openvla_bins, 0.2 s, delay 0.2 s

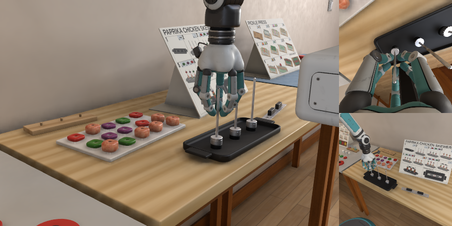R 114 -12 843, -1 96 29, 89 14 -44, 24, tips 0 -20 147, 19 -6 147, 11 16 147, -12 16 147, -19 -6 147. Base. Camera 334, 0 -96 -29

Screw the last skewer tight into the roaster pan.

128 128 128 128 53 105 40 128 128 128 128 128 128 128 128 128 128 128 128 128 128 128 128 128 128
